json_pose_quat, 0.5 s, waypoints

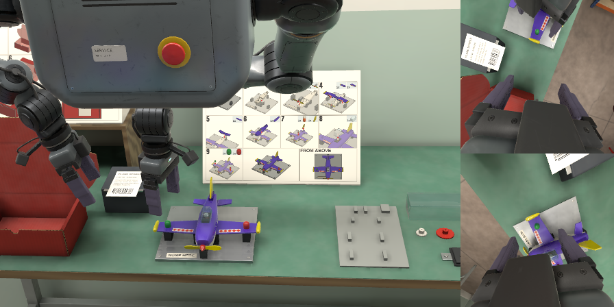R 251 74 921, 0 0 -100, 96 -26 0, 84. L 204 226 983, 6 -34 -94, -99 -17 0, 94. Base. Camera -936 -234 1737, 86 11 -50, 9 -99 -5
{"right": {"position": [0.251, 0.074, 0.921], "rotation": [0.002, 0.795, 0.607, 0.001], "gripper": 0.084}, "left": {"position": [0.204, 0.226, 0.983], "rotation": [0.112, 0.754, -0.634, 0.134], "gripper": 0.094}, "base": [0.000, 0.000, 0.000]}

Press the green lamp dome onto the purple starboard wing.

{"right": {"position": [0.251, 0.073, 0.980], "rotation": [0.001, 0.794, 0.608, -0.001], "gripper": 0.094}}
